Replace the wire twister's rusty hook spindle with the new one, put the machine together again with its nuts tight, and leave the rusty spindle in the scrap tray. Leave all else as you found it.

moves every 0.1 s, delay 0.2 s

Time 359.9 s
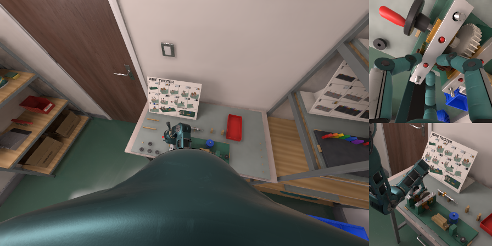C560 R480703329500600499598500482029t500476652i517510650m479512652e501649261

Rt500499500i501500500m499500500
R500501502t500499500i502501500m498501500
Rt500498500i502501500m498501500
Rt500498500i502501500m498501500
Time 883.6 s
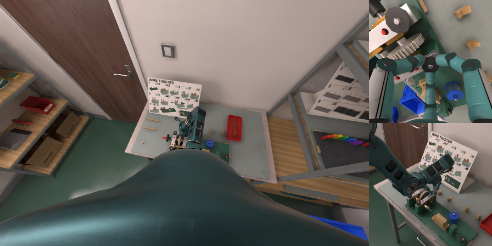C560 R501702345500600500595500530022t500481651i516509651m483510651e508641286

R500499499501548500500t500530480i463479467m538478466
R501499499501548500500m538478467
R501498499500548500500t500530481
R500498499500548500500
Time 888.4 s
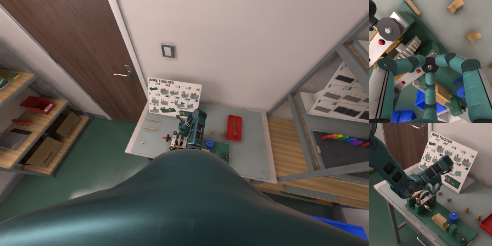C560 R501702345500600500600500505021t500482650i515509650m482510651e507643281

R499498498501514501500
Ri463480468
hold
R498498499500505500500
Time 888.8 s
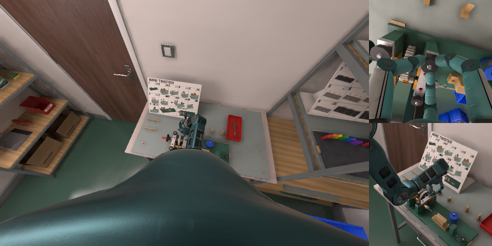C560 R502702345500600500591500459021t500481650i515509650m482510650e506646273

R498499500500523499500t500531480i464480469m537479468
R498499500500539499500
R497498501501530500500
Ri465481469m535480469
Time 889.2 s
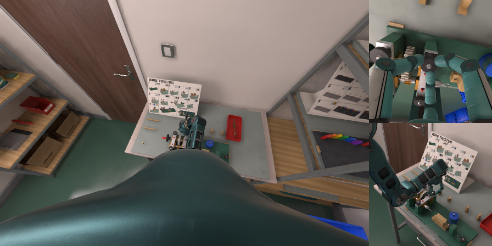C560 R502702345500600500585500447021t500479650i514508650m484509650e505647271

hold
R498499502500503500500
hold
Rt500526486i471484479m528484479
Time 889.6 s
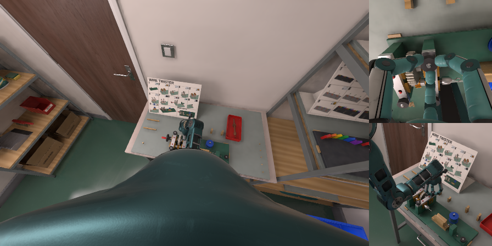C560 R502702345500600500570500428021t500479651i515508650m485509650e504648267

Rt500509496i489494494m510494494
Rt500499500i500500501m500500501
R498499503t500499500i501500500m499500500
Rt500499500i501501500m499501500
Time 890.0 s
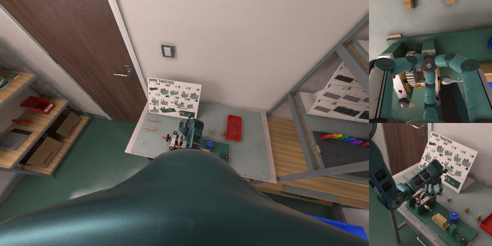C560 R502702345500600500569500428022t500478651i515509650m484509650e504648267

Rt500499500i500500499
hold
Rt500501500m502499499
Ri499499499m502499498
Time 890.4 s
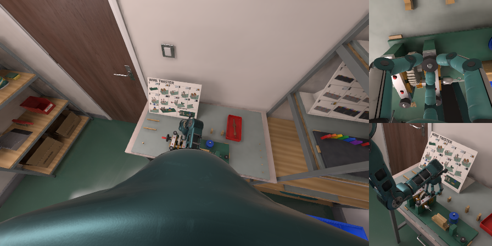C560 R502702345500600500568500427027t500476651i518510651m481511651e504648267

Rm503498498
R499499501
R499493500i498499499
R499485500m504498498
R501478500500501500500
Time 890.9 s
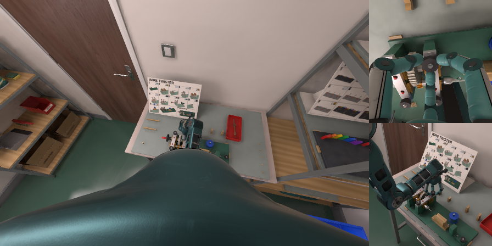C560 R501702345500600500568500426027t500477651i518510651m481511651e504648267

R504473498500503500500t500497500i504503501m496502501
R511471497500505500500t500490501i511507502m488507503
R517471497499507500500t500484501i517510502m483510503
R523473496499508500500t500482501i518511502m481511502
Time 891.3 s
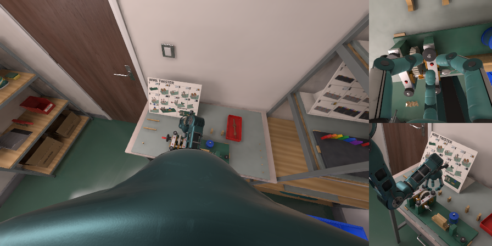C560 R503692345500600501566501425028t500476651i518511650m482510650e504648267

R527476495500509500500t500481501i518510501m482510501
R529479495500509500500t500482500i517510500m483510500
R530480495499509500500t500482500i517510500m483510500
R532482494499508500500t500482500i517510500m483510500
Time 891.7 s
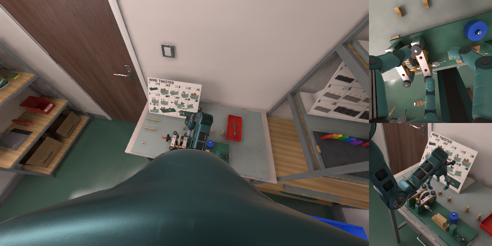C560 R513680343500600501556501417075t500453653i539523653m461523653e506647268

R532484494500508499500t500482500i517510500m483510500
R530488494500507499500t500483500i516509500m484509500
R527490495499506500500t500485500i515509499m485509499
R522493496499505500500
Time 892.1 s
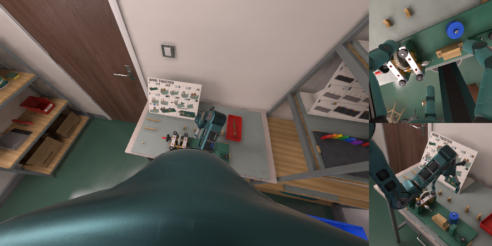C560 R527673341500600501545501411123t500430653i560535653m440535653e510646271

R516496498500504500500t500492500
R509498499t500497500
hold
hold
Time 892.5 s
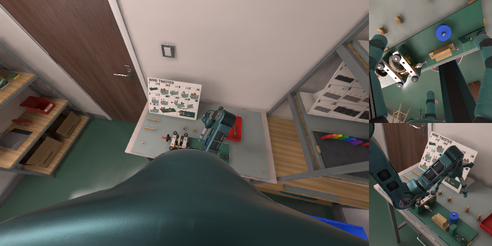C560 R535670340499600500539501408148t500416653i573542652m427542652e514645273

hold
hold
hold
hold
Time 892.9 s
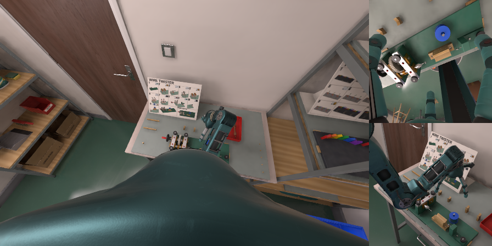C560 R536670339500600500539500408148t500416653i573542652m427542652e515645273

hold
hold
hold
hold
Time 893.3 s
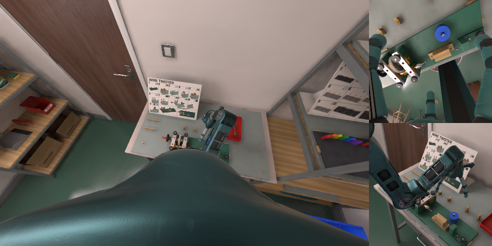C560 R536670339500600500539500408148t500416653i573542652m427542652e514645273

hold
hold
hold
hold
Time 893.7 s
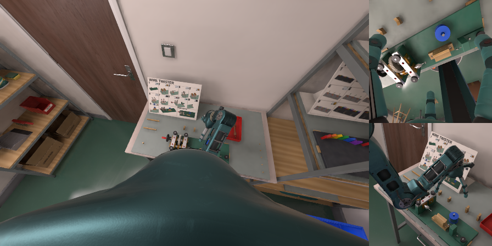C560 R536670339500600500539500408148t500416653i573542652m427542652e514645273

done
